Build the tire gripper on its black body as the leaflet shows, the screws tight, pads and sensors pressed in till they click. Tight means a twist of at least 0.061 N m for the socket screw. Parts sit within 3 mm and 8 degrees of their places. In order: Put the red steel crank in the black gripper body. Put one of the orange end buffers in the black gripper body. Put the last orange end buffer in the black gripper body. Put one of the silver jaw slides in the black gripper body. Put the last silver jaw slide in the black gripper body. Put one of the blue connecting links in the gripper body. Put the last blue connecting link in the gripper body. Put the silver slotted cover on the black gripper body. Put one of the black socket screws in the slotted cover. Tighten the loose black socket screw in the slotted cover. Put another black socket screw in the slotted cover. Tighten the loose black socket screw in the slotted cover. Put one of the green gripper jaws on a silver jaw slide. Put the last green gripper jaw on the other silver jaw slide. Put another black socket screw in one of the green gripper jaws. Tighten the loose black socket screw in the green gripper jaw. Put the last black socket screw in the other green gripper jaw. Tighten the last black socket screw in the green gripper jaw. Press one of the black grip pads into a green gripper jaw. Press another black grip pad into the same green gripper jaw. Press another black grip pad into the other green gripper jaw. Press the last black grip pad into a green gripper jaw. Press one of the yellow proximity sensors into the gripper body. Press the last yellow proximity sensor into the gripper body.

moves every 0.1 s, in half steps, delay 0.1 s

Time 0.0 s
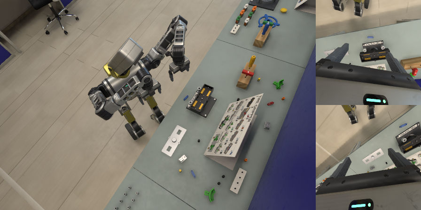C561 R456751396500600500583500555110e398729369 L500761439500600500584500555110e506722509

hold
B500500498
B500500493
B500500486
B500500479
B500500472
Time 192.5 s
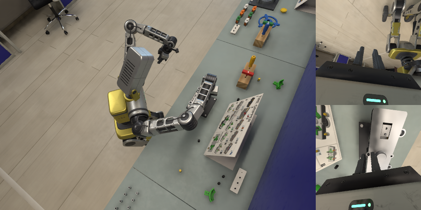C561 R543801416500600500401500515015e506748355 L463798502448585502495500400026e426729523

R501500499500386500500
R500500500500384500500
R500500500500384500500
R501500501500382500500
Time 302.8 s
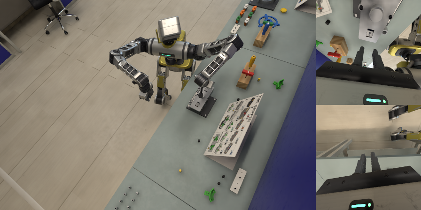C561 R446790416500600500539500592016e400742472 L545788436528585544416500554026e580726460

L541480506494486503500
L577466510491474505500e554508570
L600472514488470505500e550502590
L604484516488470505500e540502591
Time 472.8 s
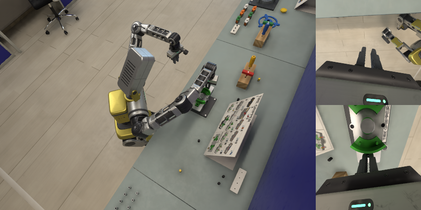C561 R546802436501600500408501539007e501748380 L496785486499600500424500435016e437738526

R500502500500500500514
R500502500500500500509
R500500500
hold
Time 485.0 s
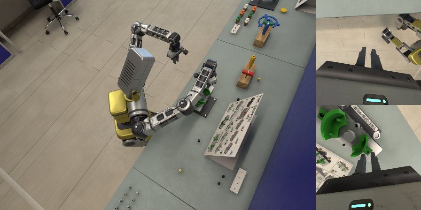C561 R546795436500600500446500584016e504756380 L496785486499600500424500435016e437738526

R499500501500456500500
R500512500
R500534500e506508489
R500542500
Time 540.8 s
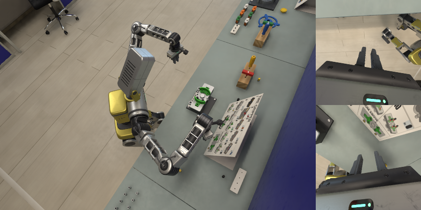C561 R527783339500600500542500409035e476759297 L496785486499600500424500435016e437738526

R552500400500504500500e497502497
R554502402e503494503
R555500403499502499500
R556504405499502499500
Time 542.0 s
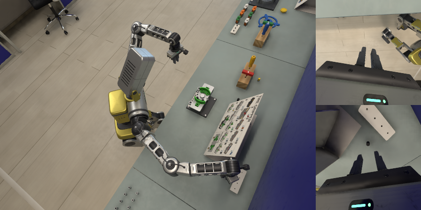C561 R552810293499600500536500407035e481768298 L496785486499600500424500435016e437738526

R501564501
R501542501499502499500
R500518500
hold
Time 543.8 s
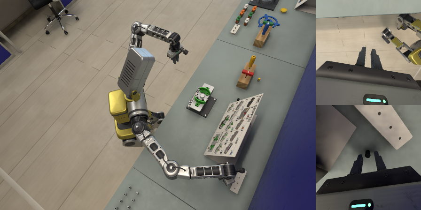C561 R552828293500600500535500406014e480773297 L496785486499600500424500435016e437738526

hold
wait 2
R500484500e501488501
R500464500
R501430501500494500500
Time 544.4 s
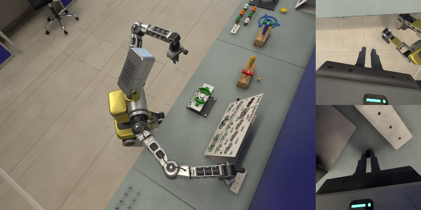C561 R552826293500600500535500406013e480771297 L496785486499600500424500435016e437738526

R500406500500488500500
R500392500500484500500
R499392501499482501500
R497392506499482501500
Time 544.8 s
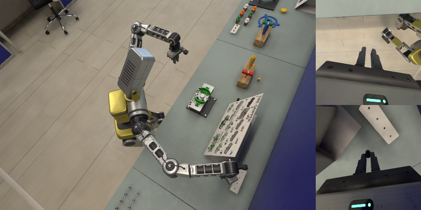C561 R552806293501600501544500410013e482764300 L496785486499600500424500435016e437738526

R494396514500482500500
R486406535500482500500
R476420557499482501500
R467446576499482501500e483478494
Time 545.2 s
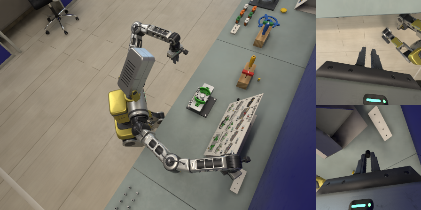C561 R550785299501600500555500417013e483757303 L496785486499600500424500435016e437738526

R461470590501482501500e477488486
R458488596501482501500e479494486
R457496601501482501500e481490491
R457502601501482501500e483480496
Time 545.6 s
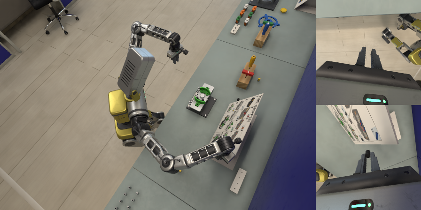C561 R542778318501600499566499425013e478754300 L496785486499600500424500435016e437737526

R457502601503482500500e490482501
R457502601503482500500e501486507
R459502603501482501500e509486513
R463502605501482501500e516478523
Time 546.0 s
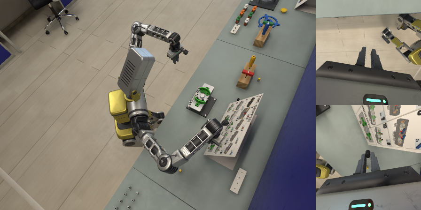C561 R532778339501600499576499435013e478750302 L496785486499600500424500435016e437737526

R470502606501482501500
R480500608501482501500
R490500610503482500500
R501502610503482500500
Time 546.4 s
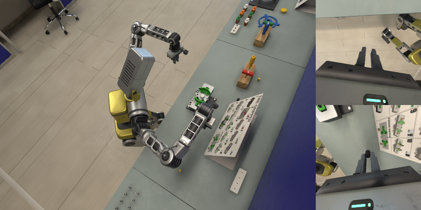C561 R527778362500600499584499446013e484745311 L496785486499600500424500435016e437738526

R510502608501482501500
R515502608501482501500e542474581
R519500607501482499500e536476586
R521498606501482499500
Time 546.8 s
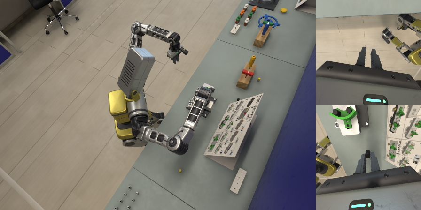C561 R529778385499600500590500457013e493739328 L496785486499600500424500435016e437738526

R521500608501482499500
R521502608501482499500
R519504607501482499500
R518508606500482500500
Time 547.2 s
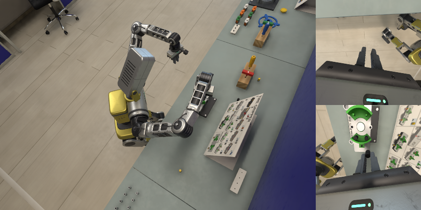C561 R533778408500600500595500470013e500739349 L496785486499600500424500435016e437738526

R516516600500482500500
R509536578501484499500
R502552552501486499500
R500550527501492499500
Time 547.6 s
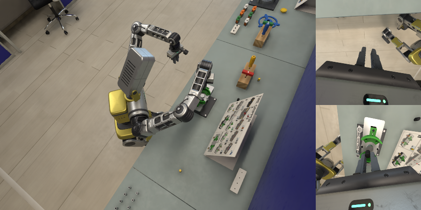C561 R536784427499600500598501482013e502743366 L496785486499600500424500435016e437738526

R500538508
R500520500
R501506499500500500500
R500500500
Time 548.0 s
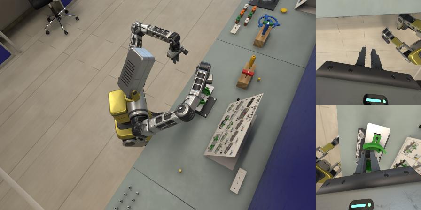C561 R536791430500600501599500485013e503745366 L496785486499600500424500435016e437738526

hold
hold
hold
R503502500501500499500
R503506500504500499500e499494493
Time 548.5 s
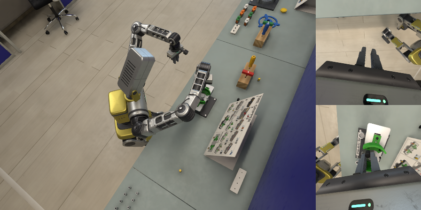C561 R536791430500600501599500485013e503745365 L496785486499600500424500435016e437738526

R503508500e499496493
R500508500
R500512500
R500512500
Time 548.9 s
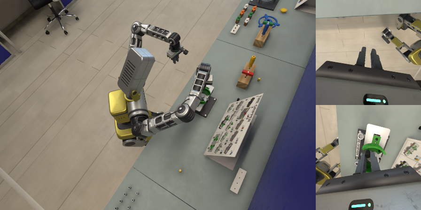C561 R536792430500600502599500485013e503745364 L496785486499600500424500435016e437738526

R500510500
R500510500
R500512500
R500512500
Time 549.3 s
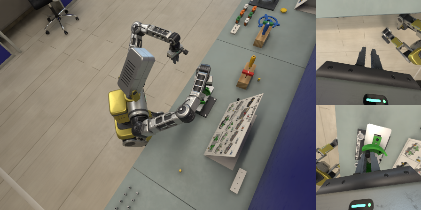C561 R536795430501600502599500485013e504746364 L496785486499600500424500435016e437738526

R501510501
R501508501
R500506500
hold
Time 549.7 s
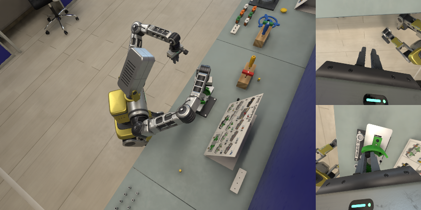C561 R536797430500600502599500485013e504747364 L496785486499600500424500435016e437738526

hold
hold
R500508500
R500514500
R500516500
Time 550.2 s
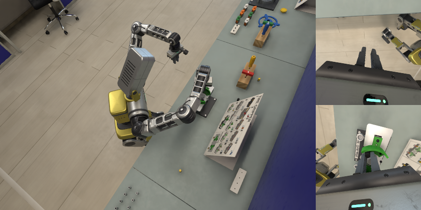C561 R536798430500600502599500485013e504747364 L496785486499600500424500435016e437738526

R500514500
R500510500
hold
hold
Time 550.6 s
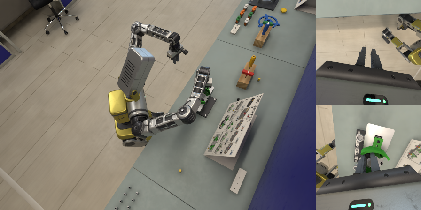C561 R536800430501600502599500485013e505748364 L496785486499600500424500435016e437738526

R500502500
R500498500
hold
R500496500
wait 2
R500498500500500500514
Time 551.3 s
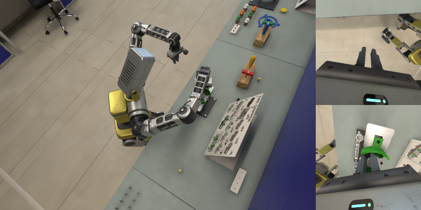C561 R536800430500600502599500485013e505748364 L496785486499600500424500435016e437738526

R500498500501500499505
hold
hold
hold
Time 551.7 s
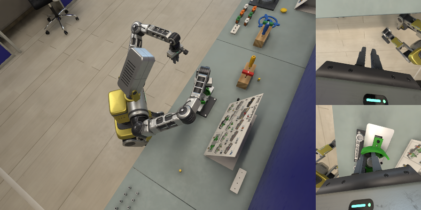C561 R536799430501600503599500485018e505748363 L496785486499600500424500435016e437738526

hold
R500480500
R500462500
R500458500
R500466500
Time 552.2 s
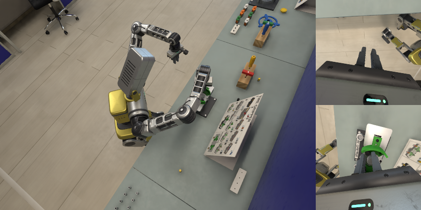C561 R536794430501600503599500485018e504745364 L496785486499600500424500435016e437738526

R500476500
R500484500
R500492500
hold
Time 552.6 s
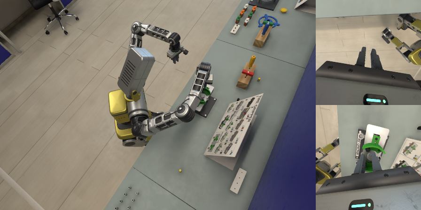C561 R536789430501600503599500485018e503744365 L496785486499600500424500435016e437738526

hold
B499500500
B490500500
B476500500
B465500500
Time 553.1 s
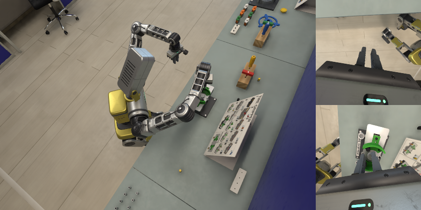C561 R534790429500600503599500485018e498744364 L494785486499600500424499435016e433738526

R496496501499500499500 B466500499
B478500499
B493500503
R504504499 B501500512
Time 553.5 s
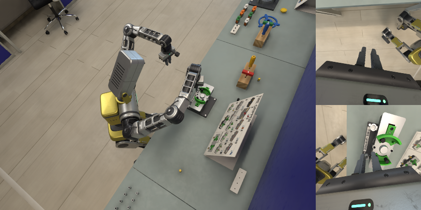C561 R522789427501600502599499485018e488744363 L481784483500600500424500435016e422738524

B502500524
R499500501 L499500501 B501500536
B500500548
R500500503 L499500501 B500500558
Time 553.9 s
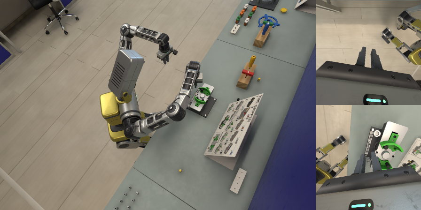C561 R521789437501600502600499493018e493744372 L475785490499600500430500429016e411738526

R499500501500498500500 B499500566
R499500501 L499500501 B499500571
R499500501 L499500501 B500500575
B500500577
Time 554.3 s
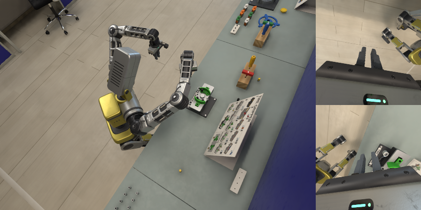C561 R512789461500600502599499514018e498744392 L457785503500600500445500416016e386738525

B500500577
B500500574
B500500569
B500500563
